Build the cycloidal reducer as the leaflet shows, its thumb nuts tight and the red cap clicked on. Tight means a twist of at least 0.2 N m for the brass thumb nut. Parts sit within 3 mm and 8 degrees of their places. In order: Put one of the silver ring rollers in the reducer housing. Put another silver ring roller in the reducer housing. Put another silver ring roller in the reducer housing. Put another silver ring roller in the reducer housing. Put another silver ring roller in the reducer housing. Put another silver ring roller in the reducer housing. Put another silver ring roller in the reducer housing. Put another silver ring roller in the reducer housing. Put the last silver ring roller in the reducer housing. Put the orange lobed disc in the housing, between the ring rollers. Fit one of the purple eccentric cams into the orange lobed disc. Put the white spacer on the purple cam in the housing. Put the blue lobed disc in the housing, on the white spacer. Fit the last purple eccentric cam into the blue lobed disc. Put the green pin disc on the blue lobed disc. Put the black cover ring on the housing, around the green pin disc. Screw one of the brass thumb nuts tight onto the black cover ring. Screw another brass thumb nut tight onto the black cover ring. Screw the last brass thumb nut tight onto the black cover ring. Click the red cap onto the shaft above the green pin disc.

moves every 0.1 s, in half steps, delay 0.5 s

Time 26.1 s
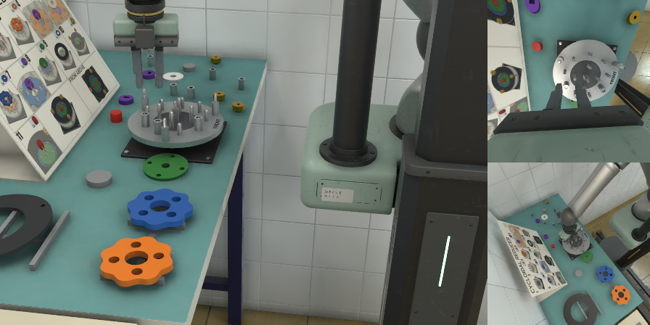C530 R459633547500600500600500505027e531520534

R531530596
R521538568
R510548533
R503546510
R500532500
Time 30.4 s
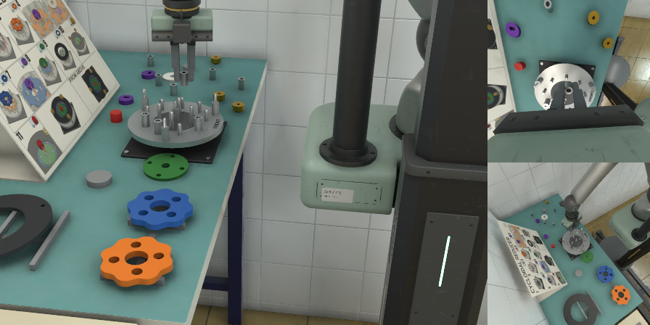C530 R473634554500600500600500505015e539517539

R500550490
R500552497
R500538500
R499520502
hold
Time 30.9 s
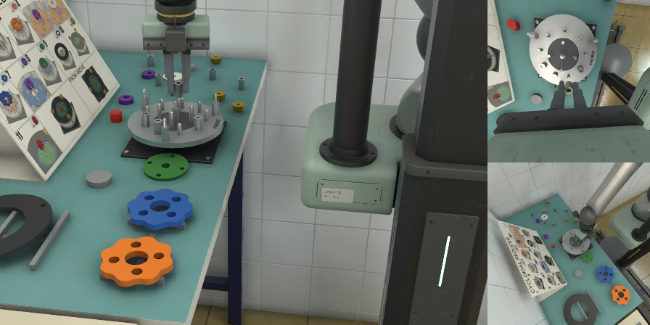C530 R473631530500600501600500505015e542511526

R500502500
hold
hold
hold
R500502500
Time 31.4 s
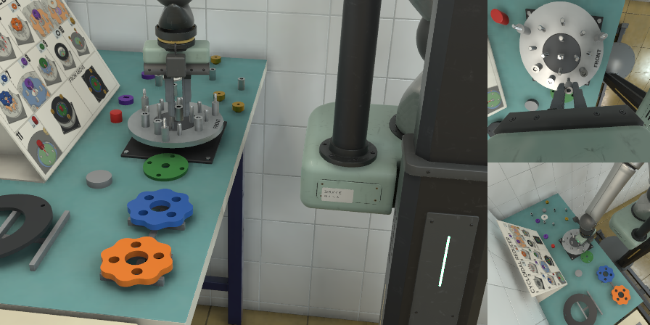C530 R473640529500600500600500505015e535515528

R498504499498500499500
R498508499
R500510500
R500510500
R500510500e496506509
R500510500
R500512500
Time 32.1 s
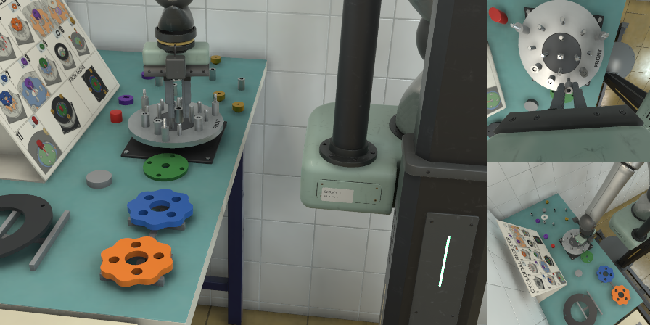C530 R473641529500600500600500505015e535516528

R500512500
R500510500
R500510500
R500512500
R500512500
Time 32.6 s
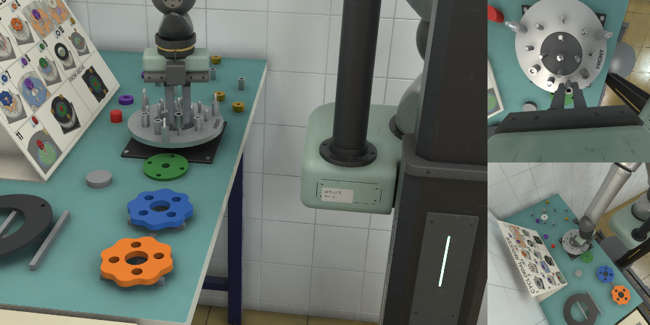C530 R473644529500600500600500505015e533517530

hold
hold
hold
R500500500500500500510
R500500500500500500509
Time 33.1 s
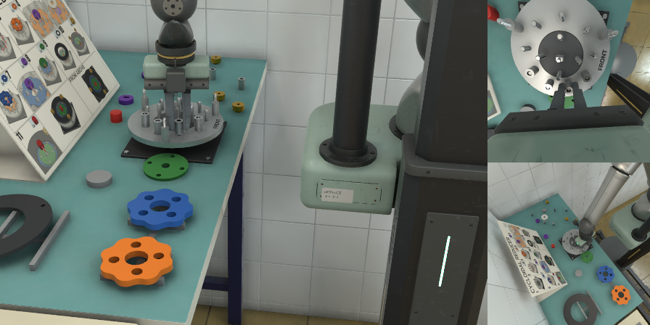C530 R473647529500600500600500505015e531519530

hold
hold
R500496500
R500488500
R500474500
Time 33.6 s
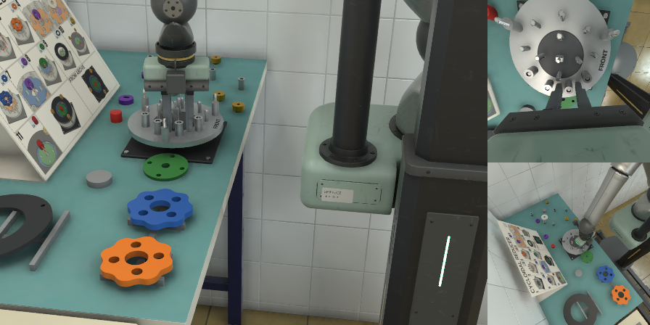C530 R473648529500600500600500505025e530519530

R500454503
R498448516
R493460542
R489478572500500500503
R488496599
R486506615500500500503
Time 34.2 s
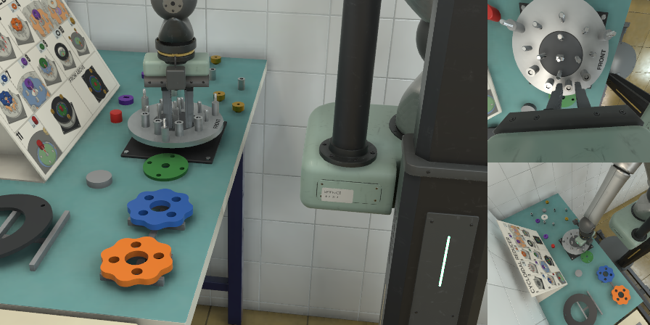C530 R473645529500600500600500505024e532518530

R484508621
R484508621500498500500
R484508621
R484510621
R484510618
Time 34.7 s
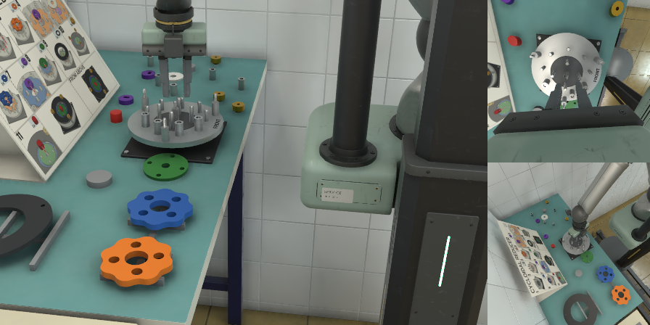C530 R471636544500600500600500505027e537516535

R485514606
R490524583502500501500
R493534552
R496544525
R498542506
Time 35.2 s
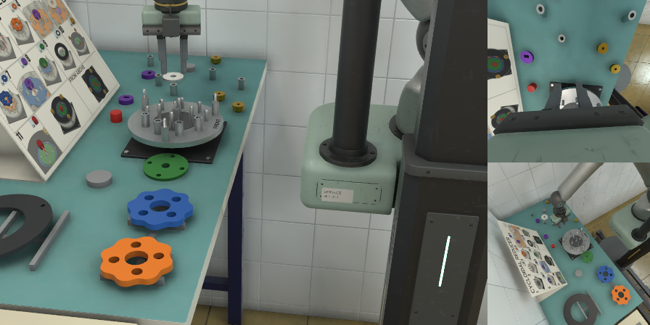C530 R466638577500600499600500506028e534526551

R500528500
R501514498
hold
hold
hold
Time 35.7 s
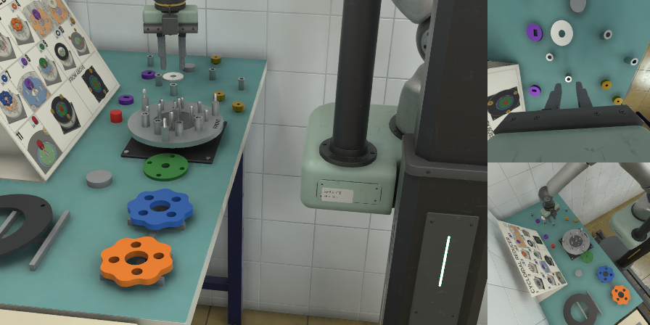C530 R464646597500600499600500506028e530537561

R500504500
R500508500
R500516500
R498522499
R498526499
R500526500
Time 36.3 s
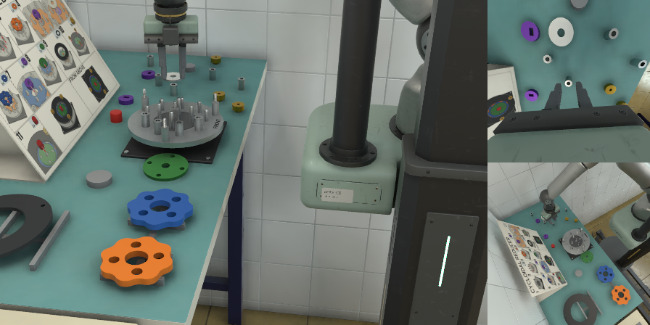C530 R464650597500600500600500506028e529539562

R500518500
R500510500500500500472
R500504500
hold
R500502500
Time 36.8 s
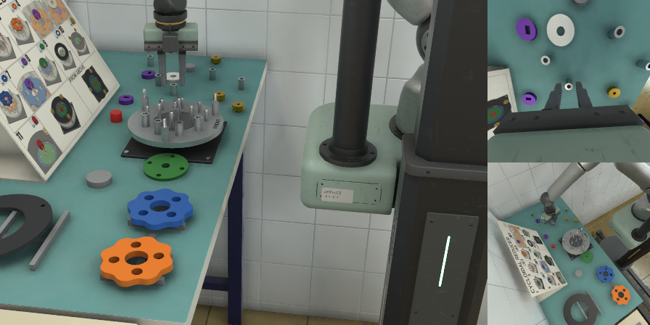C530 R464655596500600500600500506028e527541563

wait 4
R500500500
R500494500e506498505
R500482500
R501460496
R502444487
R507442460
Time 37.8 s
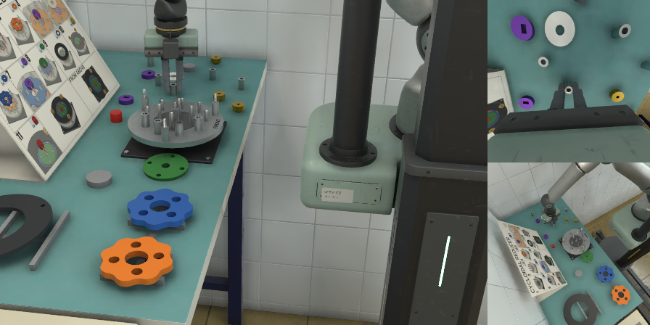C530 R464657596500600500600500506014e527543563

R515448431
R519454404
R522460391
R523466390
R523474397498502499500
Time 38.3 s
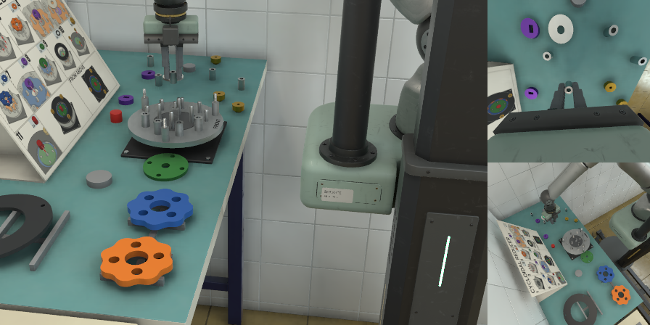C530 R464648594500600500600500505014e530538562

R518496423
R509516452
R504520478
R500516493500500500500
hold
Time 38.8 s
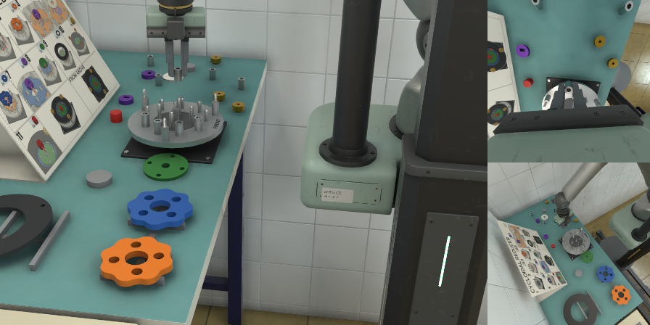C530 R470637567499600500600501505014e536522547

R500504500
hold
hold
hold
hold
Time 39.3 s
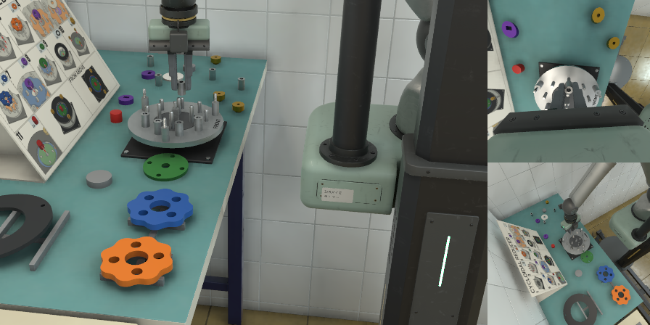C530 R472640558500600500600500505014e536519541

R502504501
R500508503
R499510502
R500510500
R501510498
R500512500
R499512502
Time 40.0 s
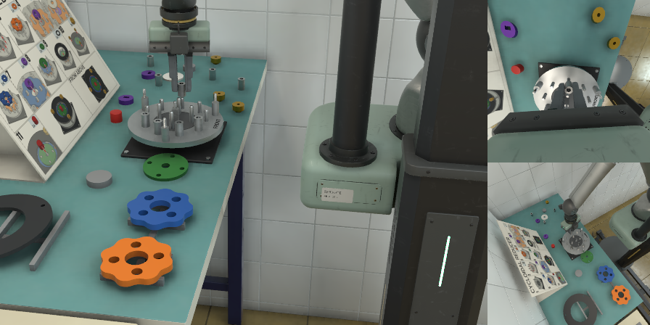C530 R472641558500600500600500505014e536520542

R499512502
R500510500
R502510501
R502512501
R499512502
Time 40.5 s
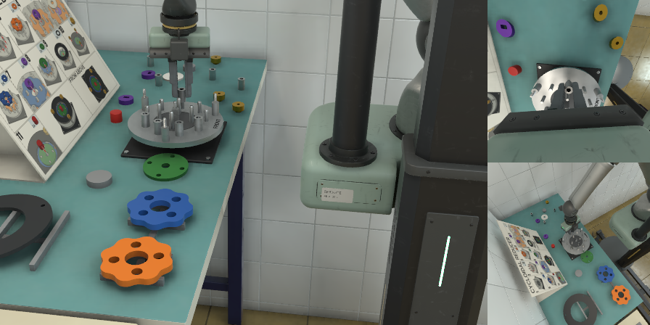C530 R472644558500600500600500505014e534521542

hold
hold
R502500501500500500510
hold
R500500500
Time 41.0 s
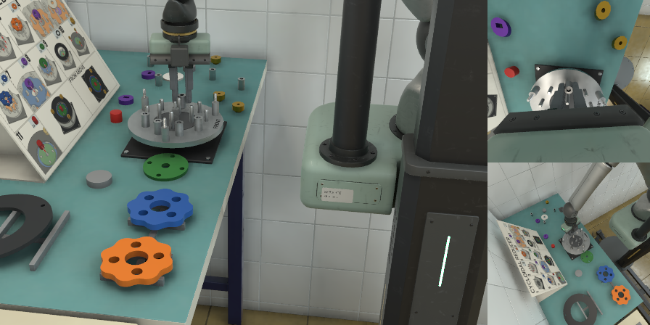C530 R472647558500600500600500505014e533522543

R498492499
R500482500
R500464503
R497450508
R489456532500496500500
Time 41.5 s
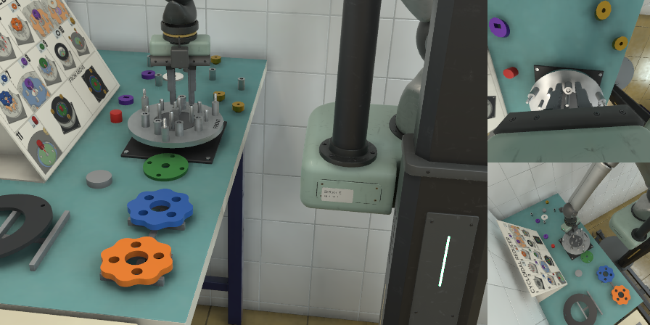C530 R472648558500600500600500505024e532523543

R480476560500492500503
R470498590500490500500
R463512605500488500500
R462520614500486500500e477562568
R461520616500486500500e477568568
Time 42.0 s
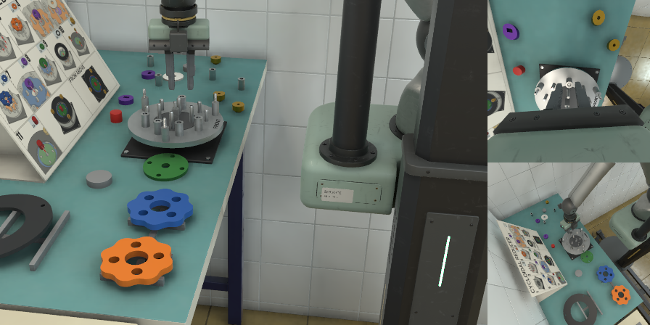C530 R471639560500600500600500505024e536520542

R462522614502486501500e474574561
R464526608502486501500e474580555
R471534588502490501500
R479540562502494501500
R487534530
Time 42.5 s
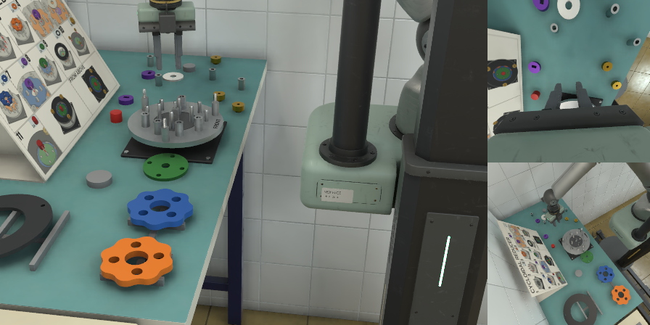C530 R462640586500600499599500516027e532530555

R496522509
R499508502
hold
hold
hold
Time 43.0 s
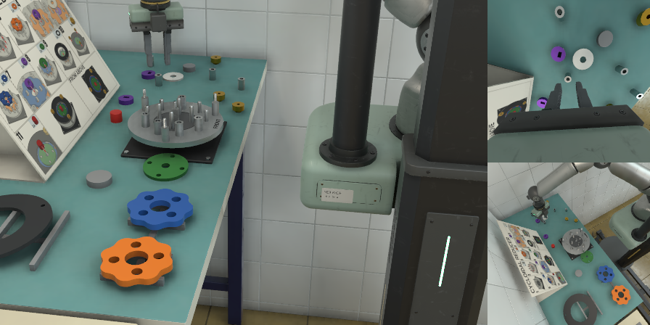C530 R454648609500600499597500525027e526550568

R500504497500498500500
R500508497
R498516499
R500524500
R500528500
R500524500
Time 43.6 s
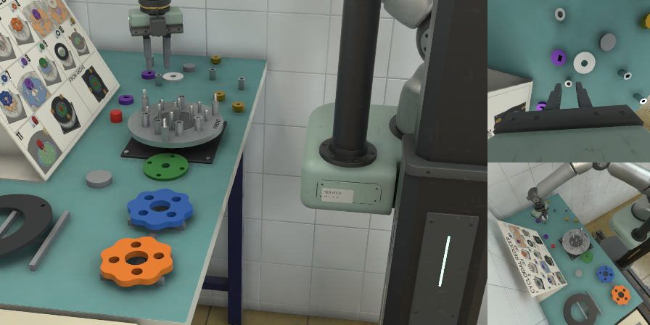C530 R454650610500600500597500525027e525552569

R500518500
R500510500500500500472
R500504500
hold
hold
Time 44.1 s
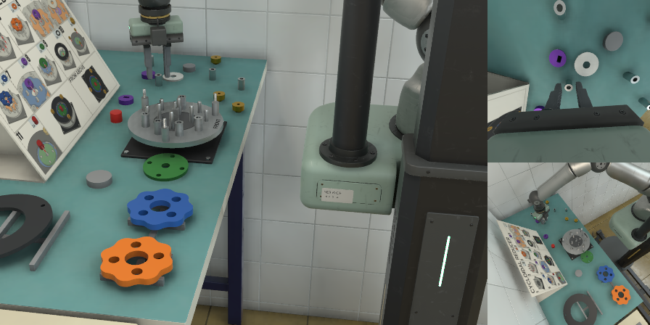C530 R454656610500600500597500526027e524555570

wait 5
R500490500
R501478498
R500458493
R500442483
R500442450
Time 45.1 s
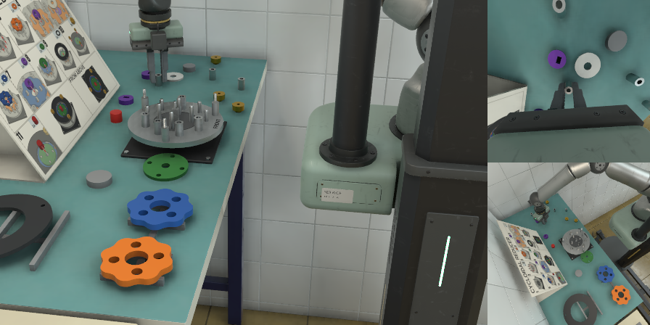C530 R454658610500600500597500526014e523556570

R502454414
R503462390500498500500
R505464381500496500500
R504464378
R503466377498498499500
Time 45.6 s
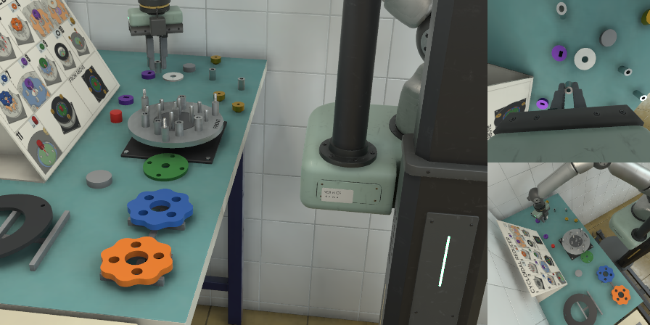C530 R454648607500600500597500526014e525550568

R503466377498496499500e512454447
R505470381e513460450
R504484398e505472456
R502502421498498499500
R501526456
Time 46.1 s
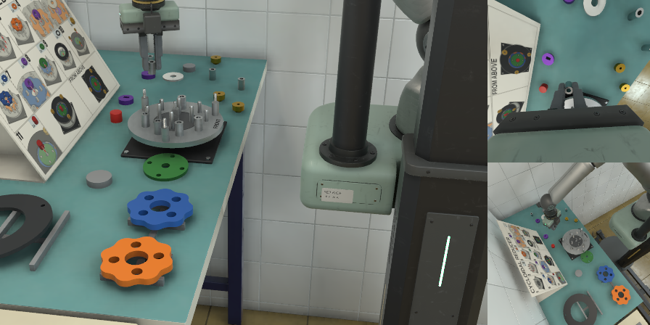C530 R455637576499600500596501528014e528532553

R500542483
R500536497
R500522500
hold
R500504503
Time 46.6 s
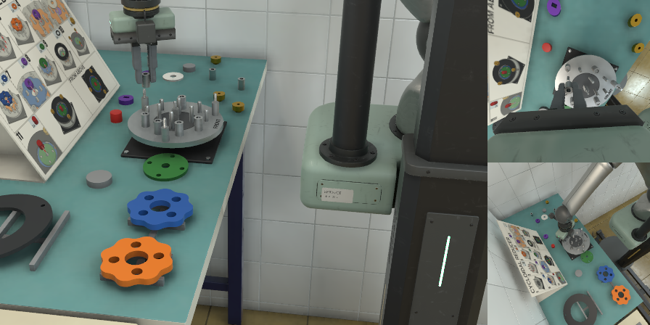C530 R456634549500600500595500530014e530523540

hold
R500500500
hold
hold
hold
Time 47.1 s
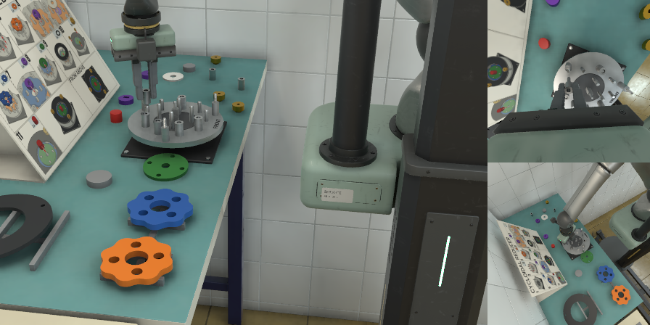C530 R456640548500600500595500530014e527526541

R500502500
R500506500502500501500
R500510500
R500510500
R500510500
R500512500
R500512500
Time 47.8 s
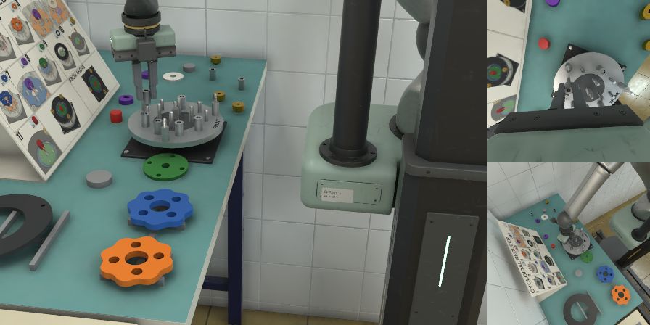C530 R456641548500600500595500530014e527526541

R500510500
R500510500
R500512500
R500512500
R500510500
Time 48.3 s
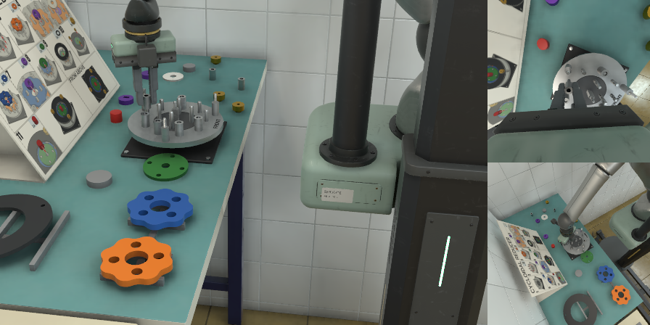C530 R456643548500600500595500530014e526527541

R500508500
hold
hold
hold
R500500500500500500510
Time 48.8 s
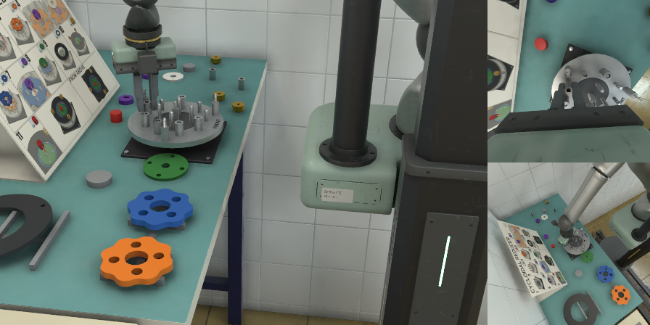C530 R456647548500600500595500530014e524528541

hold
hold
hold
R500496500
R500490500
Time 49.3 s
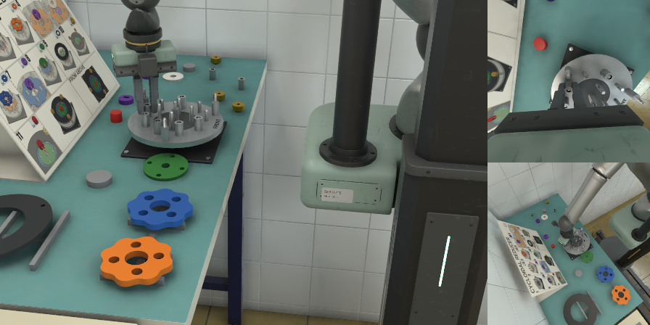C530 R456648548500600500595500530015e524529541

R500474500
R500452500
R504440505
R510442513500498500500
R526460532500494500500
R547488560500488500500
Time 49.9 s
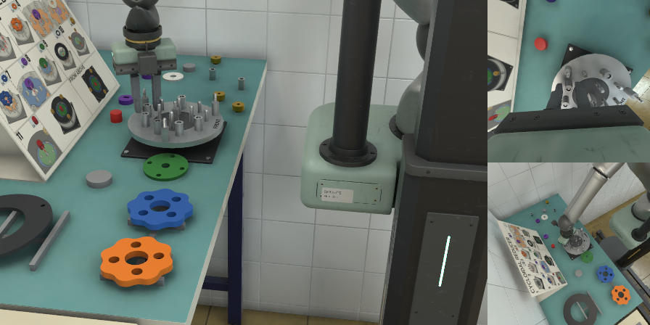C530 R456646548500600500595500530024e524528541

R561508581498484499503
R569518592500484497500
R572520594501484498504
R573520595500484500500
R573518595500484500500
